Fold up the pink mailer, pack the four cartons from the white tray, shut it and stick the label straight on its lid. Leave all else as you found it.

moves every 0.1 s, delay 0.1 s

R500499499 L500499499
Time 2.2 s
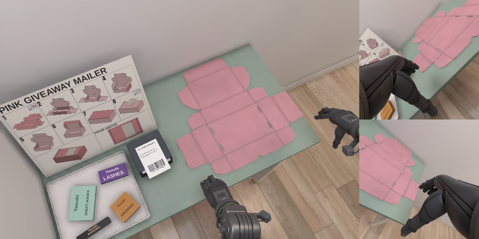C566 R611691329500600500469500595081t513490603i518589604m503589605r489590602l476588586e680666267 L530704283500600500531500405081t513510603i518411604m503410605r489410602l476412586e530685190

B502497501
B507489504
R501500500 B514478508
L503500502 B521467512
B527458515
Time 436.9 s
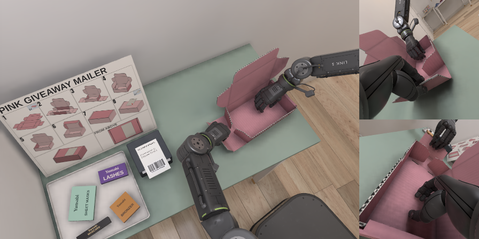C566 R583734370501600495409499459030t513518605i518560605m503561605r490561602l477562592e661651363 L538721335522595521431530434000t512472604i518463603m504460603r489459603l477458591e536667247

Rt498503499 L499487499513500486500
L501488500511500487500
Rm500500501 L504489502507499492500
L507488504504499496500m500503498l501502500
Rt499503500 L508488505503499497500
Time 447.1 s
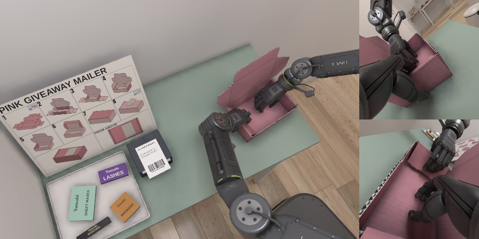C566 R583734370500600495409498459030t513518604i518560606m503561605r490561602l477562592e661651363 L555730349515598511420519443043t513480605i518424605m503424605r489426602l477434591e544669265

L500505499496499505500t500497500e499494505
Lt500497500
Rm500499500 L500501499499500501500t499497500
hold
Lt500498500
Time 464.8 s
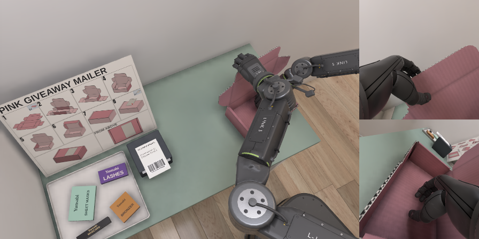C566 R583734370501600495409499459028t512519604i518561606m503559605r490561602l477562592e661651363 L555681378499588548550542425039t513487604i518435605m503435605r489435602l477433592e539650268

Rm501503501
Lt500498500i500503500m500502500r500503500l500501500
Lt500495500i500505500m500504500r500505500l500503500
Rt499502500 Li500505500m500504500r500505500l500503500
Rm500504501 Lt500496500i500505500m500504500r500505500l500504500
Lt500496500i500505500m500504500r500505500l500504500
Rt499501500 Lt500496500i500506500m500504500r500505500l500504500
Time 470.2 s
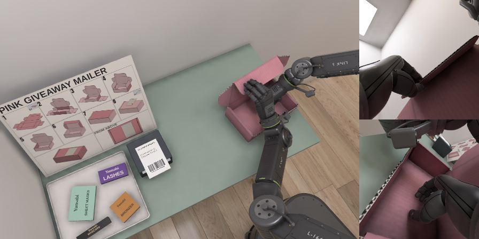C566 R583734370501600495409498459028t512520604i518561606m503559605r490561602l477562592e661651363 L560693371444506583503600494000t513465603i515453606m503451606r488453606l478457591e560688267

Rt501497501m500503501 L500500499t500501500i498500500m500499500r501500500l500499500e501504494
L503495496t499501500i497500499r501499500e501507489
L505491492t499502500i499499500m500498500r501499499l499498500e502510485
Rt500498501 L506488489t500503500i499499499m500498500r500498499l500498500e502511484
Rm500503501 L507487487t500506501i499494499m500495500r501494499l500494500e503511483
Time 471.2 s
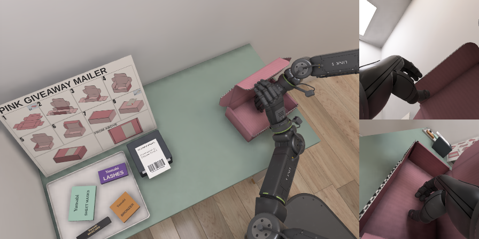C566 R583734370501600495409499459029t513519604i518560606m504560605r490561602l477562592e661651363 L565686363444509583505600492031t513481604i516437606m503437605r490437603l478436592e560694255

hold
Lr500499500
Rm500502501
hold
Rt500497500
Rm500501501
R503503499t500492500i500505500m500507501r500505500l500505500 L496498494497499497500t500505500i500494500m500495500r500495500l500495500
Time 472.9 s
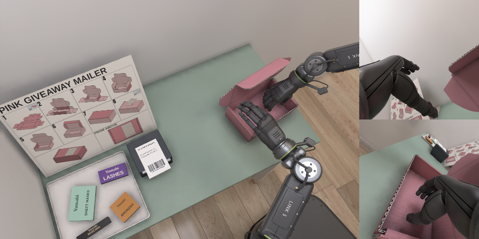C566 R589723367500600495409498459043t513511605i518566606m503567606r490567602l477568592e669640367 L551680334451561562542579455081t513512602i517413605m503409604r490408601l477412586e551690230

R507469498 L473506470482496485500
R515468501499501500500 L474506471483496485500
R529468508499505500500 L475505470483496485500
R543468514500509500500 L475505470482496486500e481470483
R551469517500511500500e554476502 L475506470482496486500e475456481
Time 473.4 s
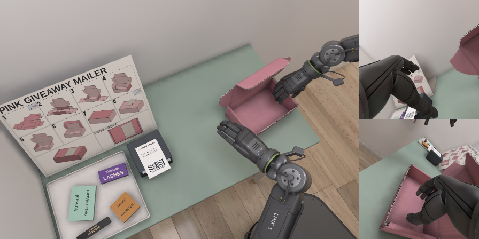C566 R596709368500600495407498462043t513511605i518566606m503567606r490567602l477568592e676628369 L539683320466585540560552440081t513512602i517413605m503409604r490408601l477411585e545683221

R553472519499511499500e560488500 L474507470482496486500e474448481
R551478521499511499500e561501498 L473507470482496485500e478447481
R550482524499511499500e559510495 L478506475485496487500e486460487
R550485525500511500500e557514492 L487503485e493477493
R551487526500511499500e554511488
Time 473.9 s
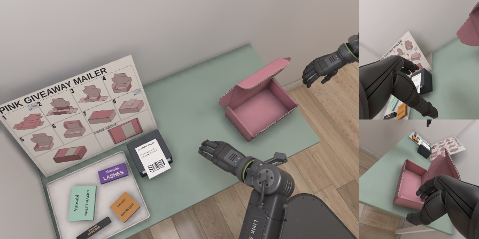C566 R616699376499600494403498477043t513511605i518566606m503567606r490567602l477568592e702623368 L530687308482597517571524434081t513512602i517413605m503409604r490408601l477411585e536663212

R551487526500511499500e549512486
R542490521500509499500e538510487
R525494512500506500500
R510498505
hold
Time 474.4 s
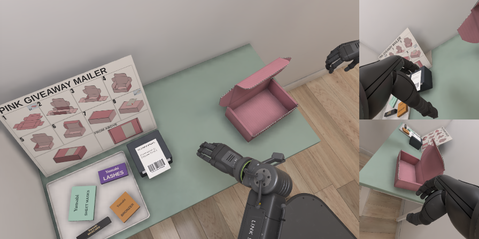C566 R635694386498600495400497492043t513511605i518566606m503567606r490567602l477568592e722628363 L529687307485598514572521434081t513512602i517413605m503409604r490408601l477411585e535661211

hold
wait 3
R501499499 L501499498
L501499498
hold
hold
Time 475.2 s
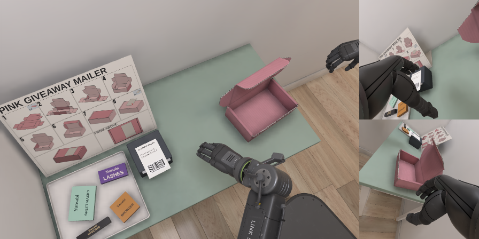C566 R635694387498600495400498492043t513511605i518566606m503567606r490567602l477568592e723628363 L529687306485598514572521434081t513512602i517412605m503409604r490408601l477411585e535661211

hold
R500499498
R497497497499500502500
R492494495497500507500
R486489493495501512500
R481484492494502518500
R476478492492505522500e504510499 L501499499
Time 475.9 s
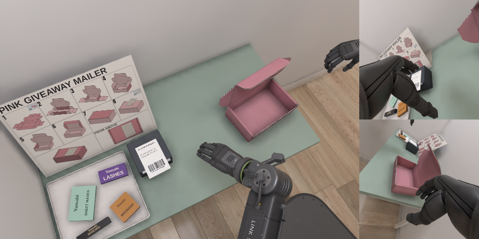C566 R632692385489599491401488493043t513511605i518566606m503567606r490567602l477568592e723629363 L529687306485598514572521434081t513512602i517412604m503409604r490408601l477411585e535661211

R475471496491508527500e505509498
R475466503491512529500e508512497
R479463512491517530500e510514495
R486462522491522529500e512515495
R495466531491527525500e512515493
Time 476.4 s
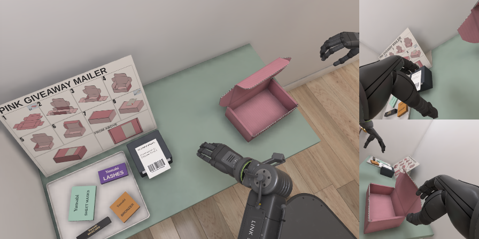C566 R620678386449584484414450513043t513511605i518566606m503567606r490567602l477568592e726634362 L529687306485598514572521434081t513512602i517411604m503409604r490408601l477411585e535660211

R505473538489531520500e515516491
R515483541487533514500e515514491
R524494540485533508500
R530505535483530501500
R533514527481526496500e515505489
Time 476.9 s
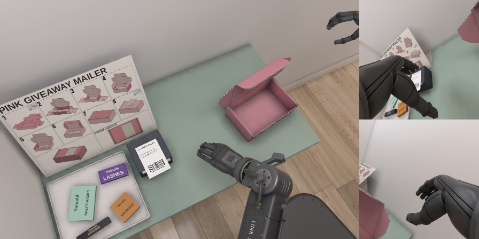C566 R623669403426568500444440557043t513511605i518566606m503567606r490567602l477568592e733639358 L529687306485598514572521434081t513512602i517411604m503409604r490408601l477411585e535660211

R534519517480521492500e513506489
R532523506479515490500e514506489
R529522495478508489500e513505489
R525519488479504490500e511501491
R519515483481500492500e508501493
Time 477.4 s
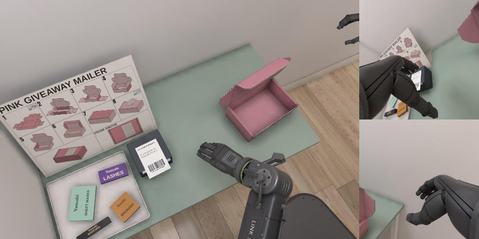C566 R637678408436576496457469585043t513511605i518566606m503567606r490567602l477568592e739642353 L529687306485598514572521434081t513512602i517411604m503409604r490408601l477411585e535660211

R515511482485498494500e507499494
R511508483488497496500e505501495
R508504486491497497500
R505502491494498498500
R502500495
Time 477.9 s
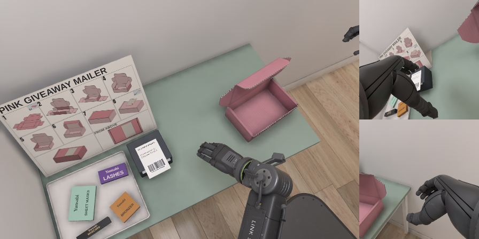C566 R643682401442579478453490588043t513511605i518566606m503567606r490567602l477568592e742642350 L529687306485598514572521434081t513512602i517411604m503409604r490408601l477411585e535660211

hold
hold
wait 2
B501504497
B503516489
B506532479
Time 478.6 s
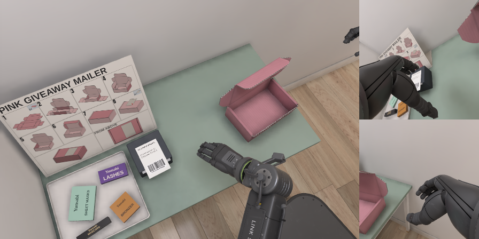C566 R643682400443578477453492588043t513511605i518566606m503567606r490567602l477568592e742642350 L529687307485598514572521434081t513512602i517411604m503409604r490408601l477411585e535660211

B509545471
B510552466
B511554464
B510551466
B509542471
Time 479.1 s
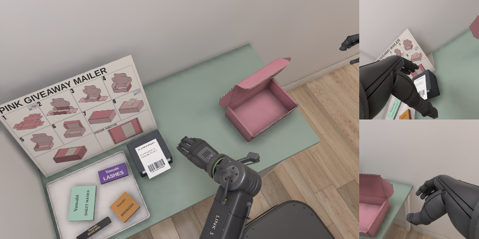C566 R637682391441579483462491592043t513511605i518566606m503567606r490567602l477568592e731642331 L513687310487598516565521427081t513512602i517411604m503409604r490408601l477411585e510660215

B506529480
B502514491
hold
hold
hold
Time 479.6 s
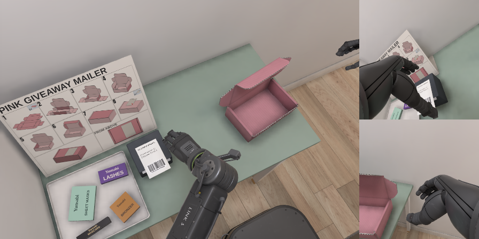C566 R634682387440579487468492594043t513511605i518566606m503567606r490567602l477568592e724641321 L505687314488598516560521423081t513512602i517411604m503409604r490408601l477411585e496661219

hold
hold
hold
hold
hold
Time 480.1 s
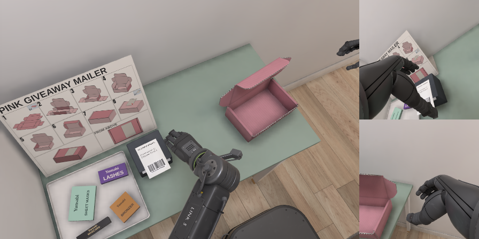C566 R634682387440579486468492594043t513511605i518566606m503567606r490567602l477568592e724642321 L505687314487598516560521423081t513512602i517411604m503409604r490408601l477411585e496660219

L484505487499499499500i500498499m500499500
L466512476498498498500
L453516468497496497500
L452516467496496497500
L452516468496496497500
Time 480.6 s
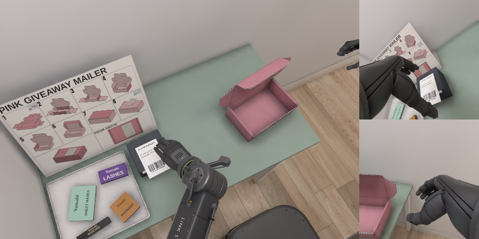C566 R634682387440578486468492594043t513511605i518566606m503567606r490567602l477568592e724642321 L497690308489598514562518424081t513512602i517412605m503408604r490408601l477411585e496653210

L452517468496497497500
L452518467497496497500
L452518467497496497500
L452518467497496497500
L452519468496496497500
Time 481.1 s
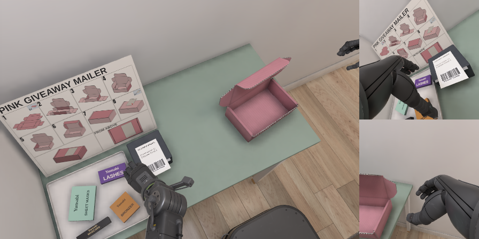C566 R634682387440579486468492594043t513511605i518566606m503567606r490567602l477568592e724642321 L475699293494599508567510427081t513512602i517412605m503408604r490408601l477411585e497636200

L457525471496496497500
L464534476496496497500
L478545484496496497500
L490550492497497498500
L498538497498498499500
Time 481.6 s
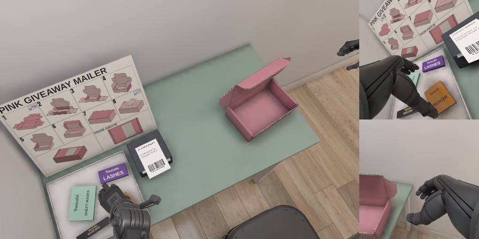C566 R634682387440579486468492594043t513511605i518566606m503567606r490567602l477568592e724642321 L458711282499600502572502430081t513512602i517412604m503408604r490408601l477411585e497637199

L501520499
hold
L502500499
hold
L501501499
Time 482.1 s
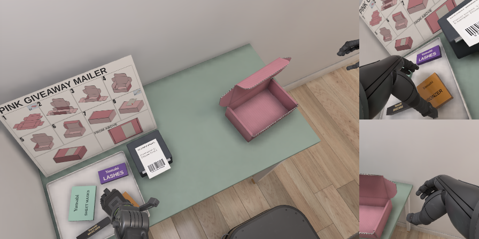C566 R634682387440579486468492594043t513511605i518566606m503567606r490567602l477568592e724642321 L457721281500600500573500431081t513512602i517411604m503408604r490408601l477411585e497644201

L501511500
L501522500
L501525499
L502522499
L502518499
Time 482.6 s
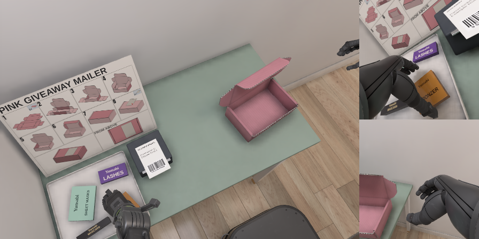C566 R634682387440579486468492594043t513511605i518566606m503567606r490567602l477568592e724642321 L457727281500600500573500431081t513512602i517411604m503408604r490408601l477411585e497648202

L502515500
L501510500
hold
hold
hold
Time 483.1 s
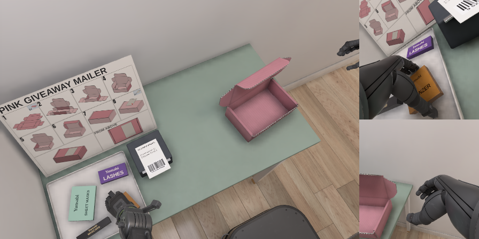C566 R634682387440579486468492594043t513511605i518566606m503567606r490567602l477568592e724642321 L458734281500600500573500431081t513512602i517411604m503408604r490408601l477411585e498653203

Lt500497501i500503501m500503501r500503501l500503502
Lt500496502i500505501m500505501r500505501l500504503
Li500505501m500505501
Lt500497501i500502500m500505500r500505500l500503502
Lt500497501m500505500r500505500l500501500
Lm500505500r500505500
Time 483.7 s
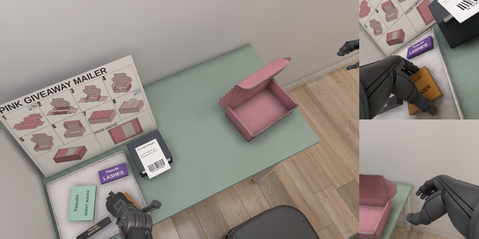C566 R634682387440579486468492594043t513511605i518566606m503567606r490567602l477568592e724642321 L458734281500600500573500431079t513508604i517419607m503414605r490414602l477415587e498653203

Lt500494500m500505500r500505500l500504502
Lt500499500i501493498m500505500r500505500l500505502
Lm500505500r500505500l500505502
Lm500505500r500505500
Li500496499m500505500r500505500l500506501
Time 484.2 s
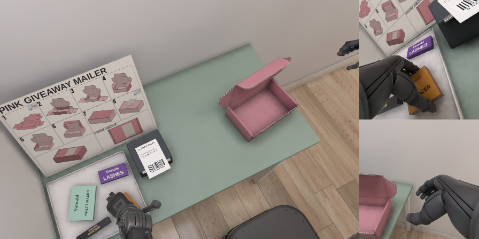C566 R634682387440579486468492594043t513511605i518566606m503567606r490567602l477568592e724642321 L458734281500600500573500431074t513506604i518417606m503422605r490422602l477422591e498653203

Lm500505500r500505500l500507501
Lt500498500m501500500r500499500l499504500
Lt500488502i500503501m500501500l499494499
L501498499t500480503i500508502m500503500
L500490499t500476502i500511503m500507500r500503500
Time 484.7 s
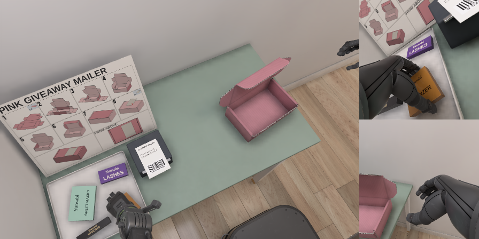C566 R634682387440579486468492594043t513511605i518566606m503567606r490567602l477568592e724642321 L458734281500600500573500431073t513505604i518414605m504425605r490424602l477427592e498653203

L500478499t499481501m500510499r500505500
L499461499m500512499r500507500
L500447498t498483501
L500438499
L500439499t497482501r501506500
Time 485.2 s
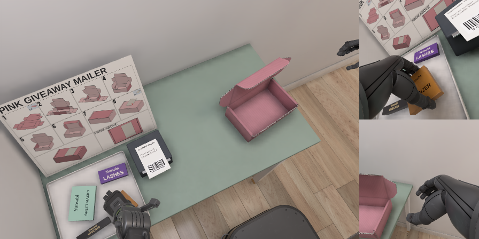C566 R634682387440579486468492594043t513511605i518566606m503567606r490567602l477568592e724642321 L457725281500600500573500432066t514501605i518420607m503423606r489423602l476422591e497644201

L501457499
hold
hold
hold
hold
